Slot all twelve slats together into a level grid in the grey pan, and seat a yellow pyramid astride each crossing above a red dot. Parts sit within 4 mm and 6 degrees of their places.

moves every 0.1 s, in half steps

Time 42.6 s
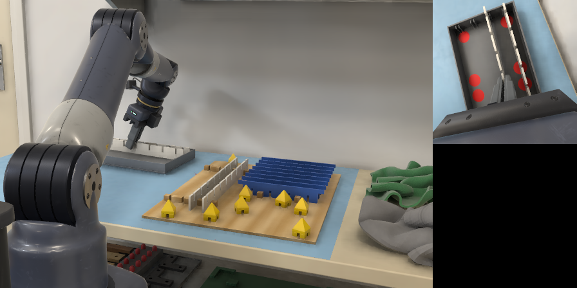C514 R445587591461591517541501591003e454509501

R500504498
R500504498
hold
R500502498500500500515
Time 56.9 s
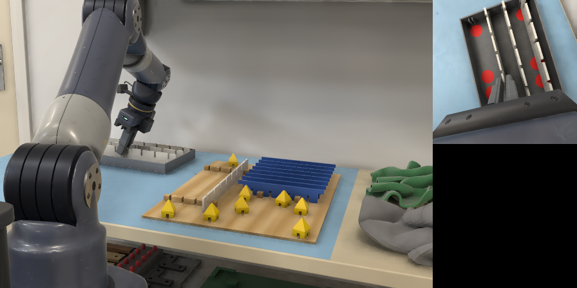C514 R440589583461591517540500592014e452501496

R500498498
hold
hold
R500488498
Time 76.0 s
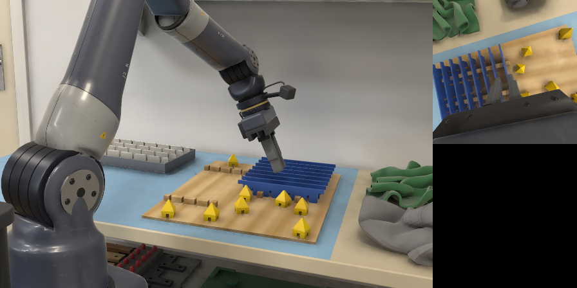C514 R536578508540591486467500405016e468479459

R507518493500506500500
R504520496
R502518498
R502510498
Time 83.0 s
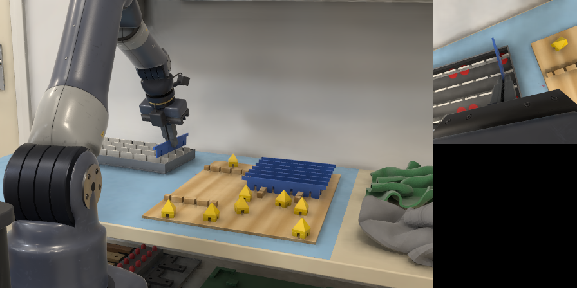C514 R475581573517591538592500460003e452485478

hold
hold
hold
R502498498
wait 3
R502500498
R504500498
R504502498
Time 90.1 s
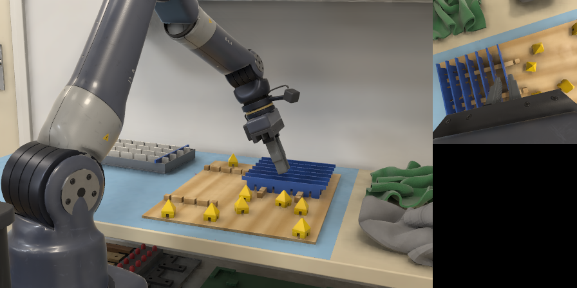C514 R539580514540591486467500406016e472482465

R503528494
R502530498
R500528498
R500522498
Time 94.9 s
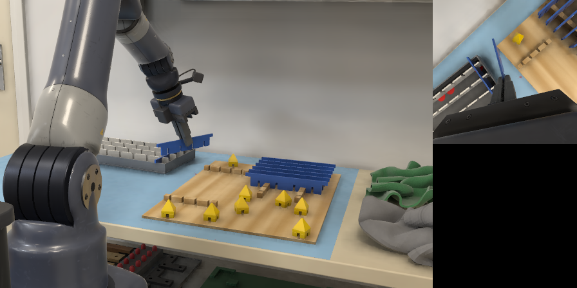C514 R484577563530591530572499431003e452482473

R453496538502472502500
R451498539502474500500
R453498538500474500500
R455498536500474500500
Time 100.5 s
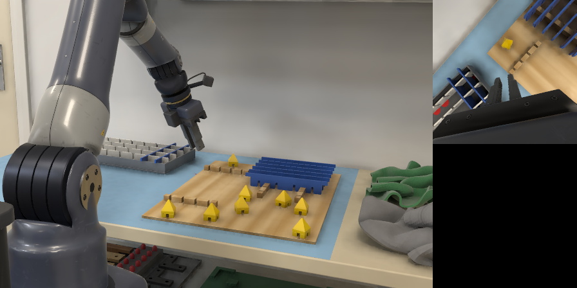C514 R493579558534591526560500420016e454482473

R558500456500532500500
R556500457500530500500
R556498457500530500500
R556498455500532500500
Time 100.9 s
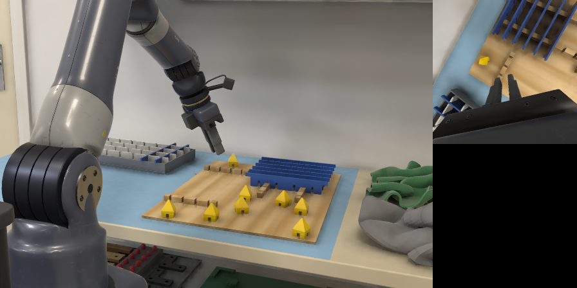C514 R506579549539591517539500408016e458482471

R554500455500532500500
R554498455500532500500
R554498457498532498500
R552498457498530498500
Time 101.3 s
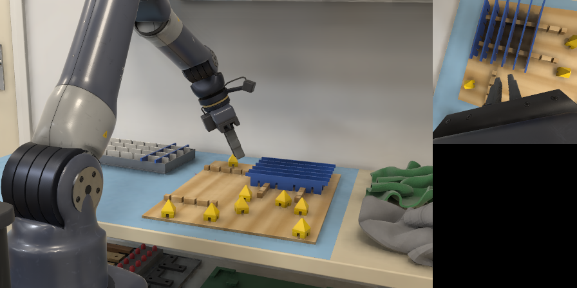C514 R518579540542591506516500401016e462482470

R552498457500530500500
R552496459500532500500
R552496459500532500500
R552498457500530500500
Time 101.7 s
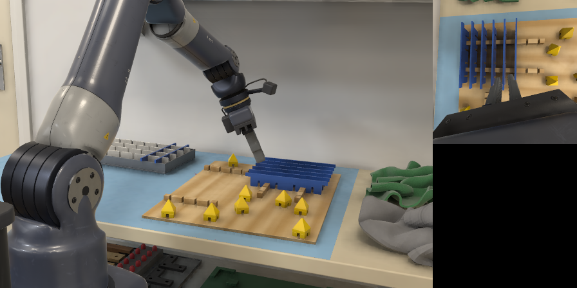C514 R528578532542591498495500400016e467483469

R552498457500530500500
R550498459500530498500
R547500464500528498500
R534504473500520500500
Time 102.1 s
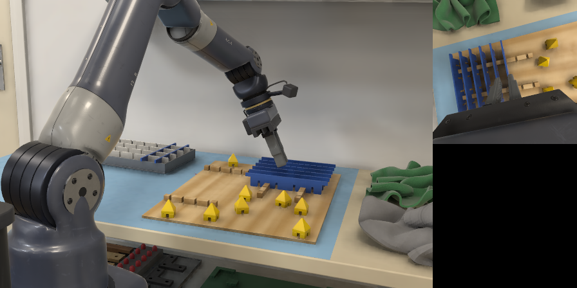C514 R540579523540591488471500404016e473485469

R520510482500514500500
R511520489
R503528494
R500530496
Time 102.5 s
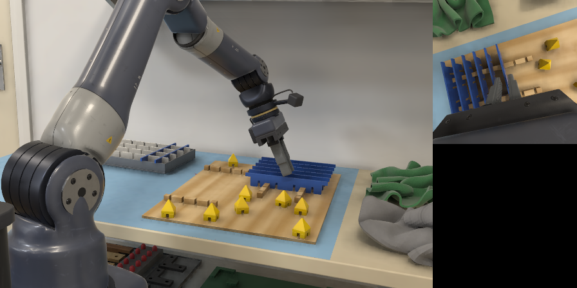C514 R542584521540591486467500406016e475487470

R498528498
R498524498
R498518498
hold
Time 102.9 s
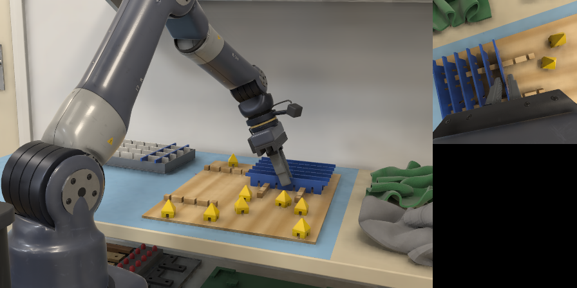C514 R542589521540591486467500406016e477489472

hold
R500498500500500500484
hold
hold
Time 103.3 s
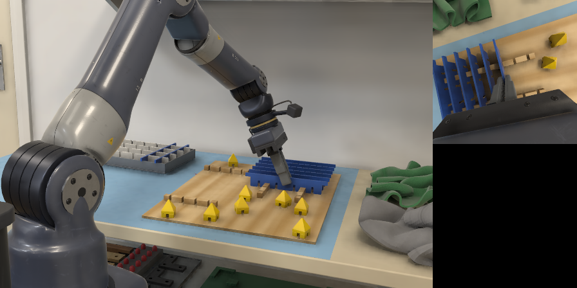C514 R542589521540591486467500406004e477489472

hold
hold
hold
R500490498
R500478498
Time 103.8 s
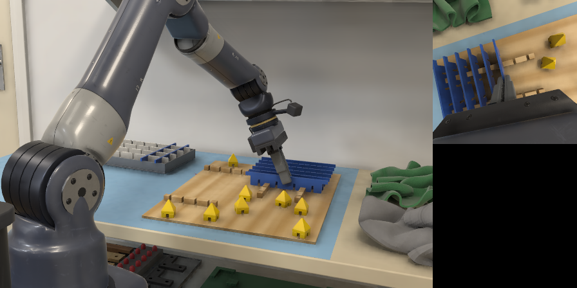C514 R542587521540591486467500406003e476489472

R500470498
R498466498
R498466498
R498466500
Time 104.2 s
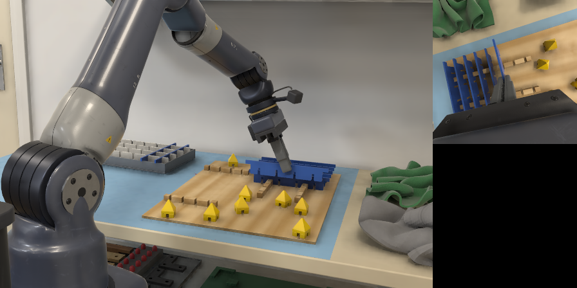C514 R542580521540591486467500406003e475486470

R491474507500496500500
R479482516500488500500
R466492525500482500500
R457496530500478500500
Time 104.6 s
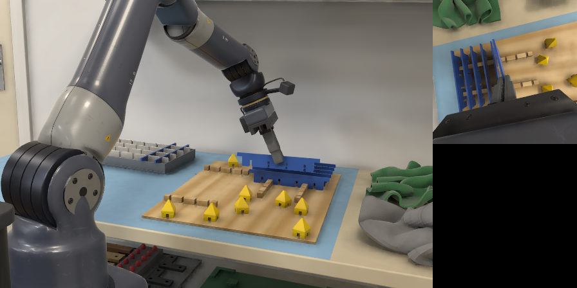C514 R536577525541591490477500403003e471485469

R451498535500474500500
R449500537500472500500
R449498539500472500500
R447496539500474502500
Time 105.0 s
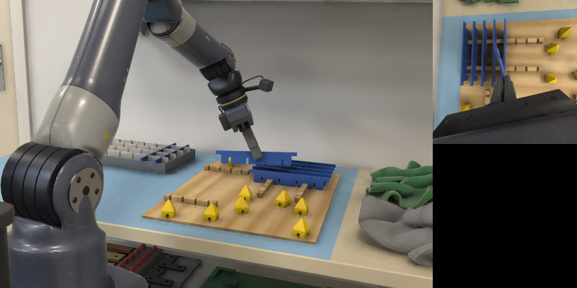C514 R525577534543590498498499400003e466483469

R447498537502474502500
R447500535502472500500
R447498537500472500500
R447496539500472500500
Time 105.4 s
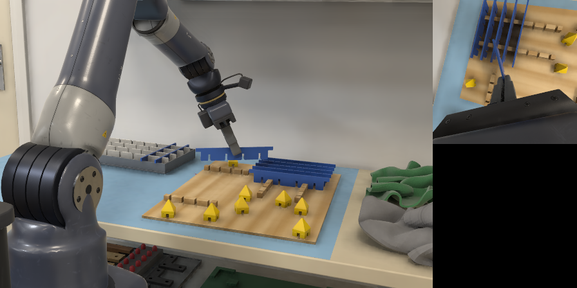C514 R513577542542591507518500402003e461482470

R447498539500474500500
R445500537500474500500
R447500537500472500500
R447498537500472502500
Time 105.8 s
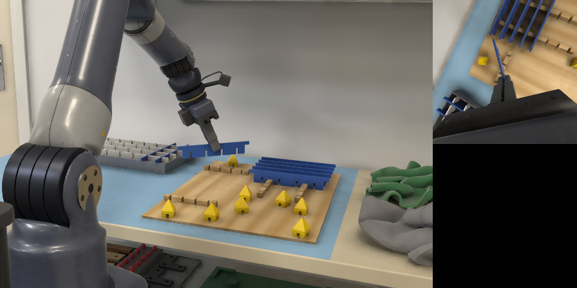C514 R501577551540590516538499408003e457482471

R449498535500474502500
R451498535502474500500
R449498537502472500500
R447498537500472500500
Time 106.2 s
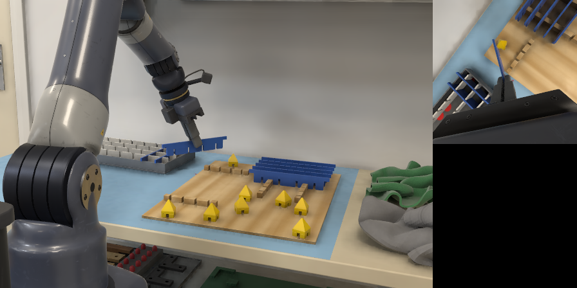C514 R490577559535590524557499418003e453482473

R445498539500474500500
R445500539500474500500
R445500539500472502500
R445500537500472502500
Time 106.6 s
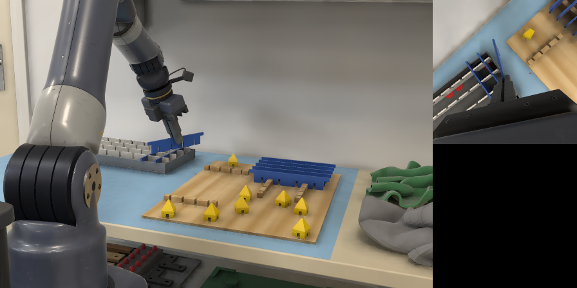C514 R477577568530591530572499431003e450484476

R445498535502472500500
R447498533502472500500
R447498535500474500500
R447498537500474500500
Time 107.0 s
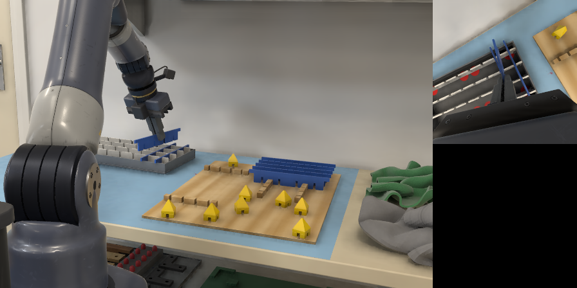C514 R465577576523591536585499447003e447485479

R455498532500476500500
R462500526500480502500
R476504518500486502500
R487510509500492500500
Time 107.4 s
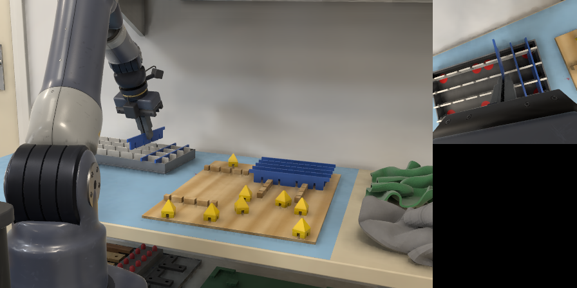C514 R458578581518591538591499459003e445488482

R494512503
R498512498
R500508496
hold
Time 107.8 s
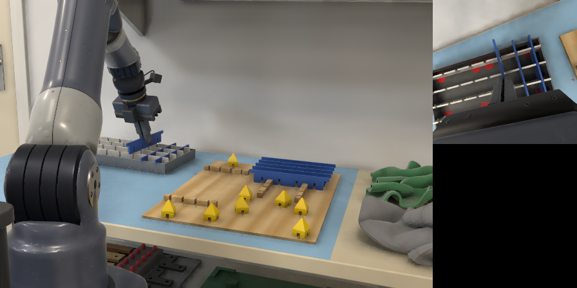C514 R457580581518591538592499460003e444489484

R502498498
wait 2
R502498500
R502500502
R502502500
R500502498
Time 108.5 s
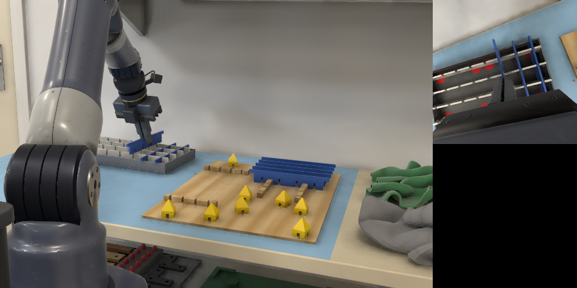C514 R458581582518591538592499460003e444489484

R500504498
R500508498
R502510498
R502510498
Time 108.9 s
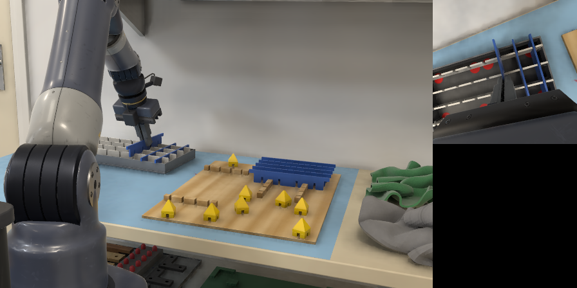C514 R458583582518591538592499460003e444490485

R502508498
R500508498
R500508498
R500506498
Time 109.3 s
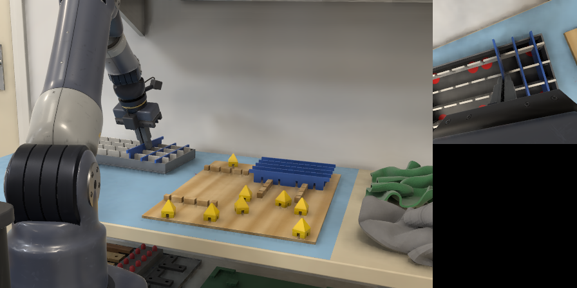C514 R458585582518591538592499460003e444490485

R502508498
R502510498
R500508498
R500506498
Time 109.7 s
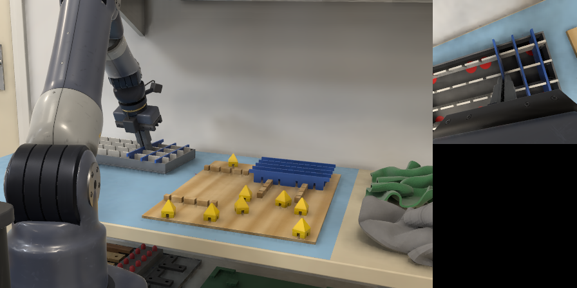C514 R458587582518591538592499460003e444491486

R500504498
R502504498
R500504498
hold
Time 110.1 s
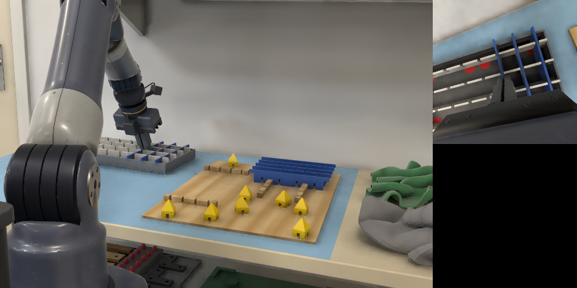C514 R458588582518591538591499460003e444492487

R500500498
hold
hold
R502500498500498500515
R502500498500498500511
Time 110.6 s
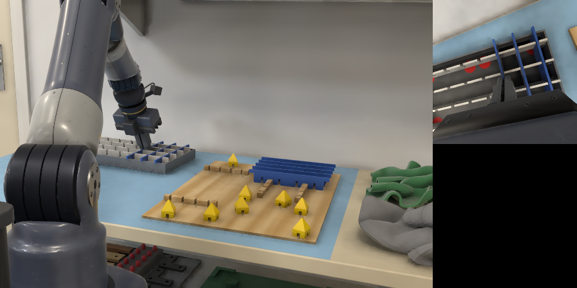C514 R457588582518591538592499460007e444492487

hold
hold
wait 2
R500488498
R500476498
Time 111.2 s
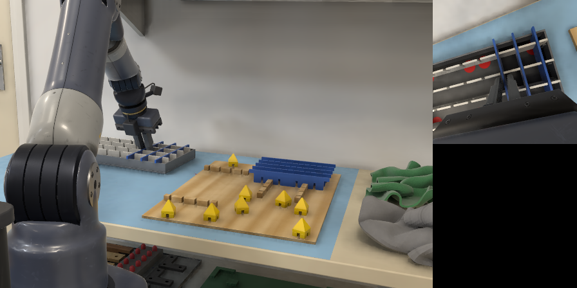C514 R458588582518591538592499460014e445491486

R500466500
R502462500500502500505
R509462493500504500500
R519470486500508500500
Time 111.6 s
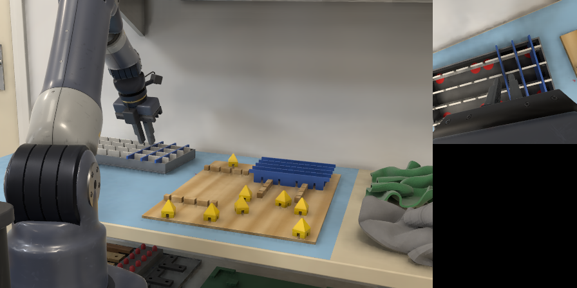C514 R458580582518591538591499459019e445489484

R536482479502516500497
R552492471502524500500
R559498464500530502500
R563500462500532500500
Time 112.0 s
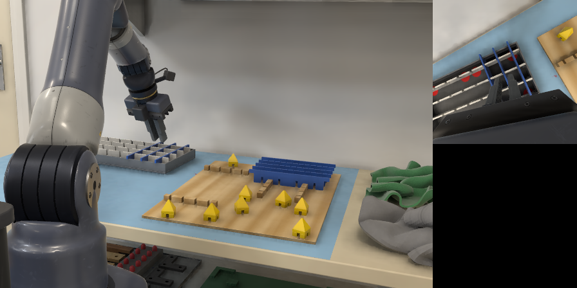C514 R467578577523590536585500447016e447487480

R566500458500532500500
R566500458500530500500
R568500458500532500500
R568498456500532500500
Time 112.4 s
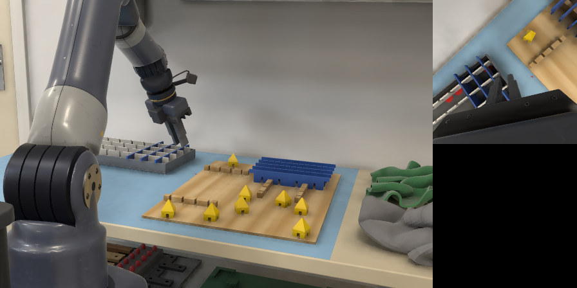C514 R483579567531591529567500426016e451485477

R564498456500532500500
R562498456500532500500
R562498458500530500500
R564498458498530498500
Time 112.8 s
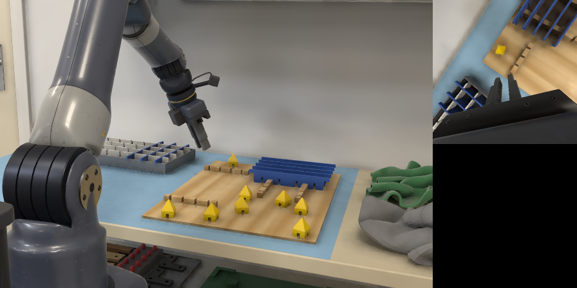C514 R497578558537591521548501412016e456484475

R562498458498532498500
R563498460500532500500
R564498458500532500500
R564498458500532500500
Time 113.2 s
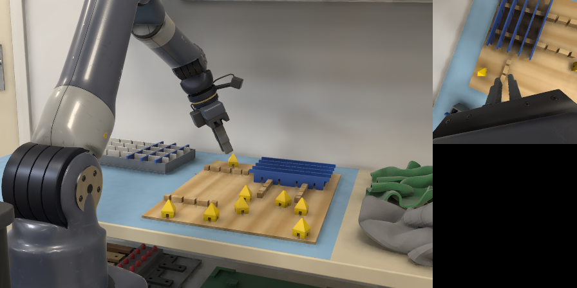C514 R511578549541591510525500403016e461484474

R562498458500530500500
R560498458500530500500
R560498456500532500500
R562498456500532498500
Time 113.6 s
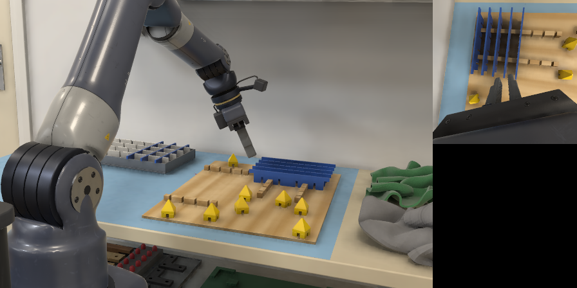C514 R525578540542591500501500400016e467486474

R560500458500530498500
R558500458500530500500
R555498461500530500500
R549500465500528500500
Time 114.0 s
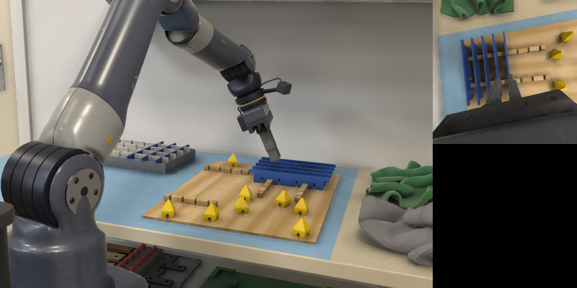C514 R538578532541591491478500403016e473488473

R538506472500520500500
R524512482500514498500
R511520491
R504526496500502500500
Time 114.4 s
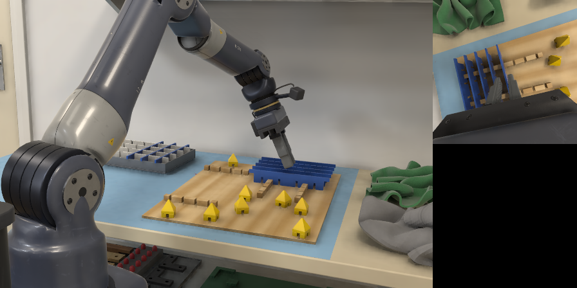C514 R544581528540591486467500406016e477491475

R502528496
R500528498
R500524498
R498518498
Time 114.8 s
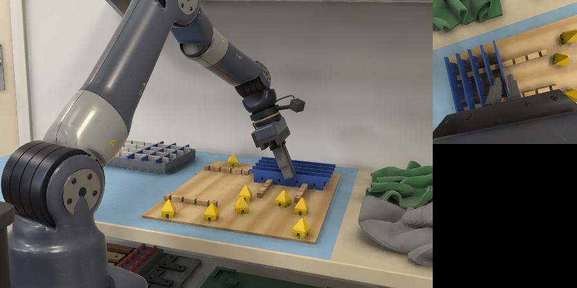C514 R545587528540591486466500406016e478493476

R498510498
hold
R500498498
R500498498500500500484
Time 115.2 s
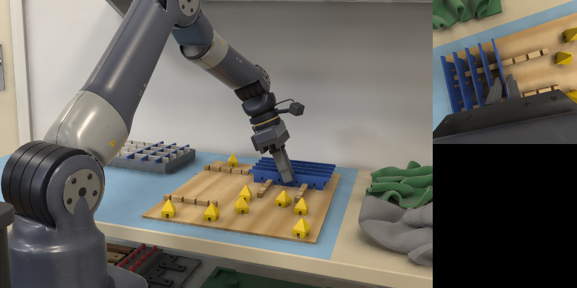C514 R544589527540591486467500406016e479493477

hold
hold
hold
R500498498
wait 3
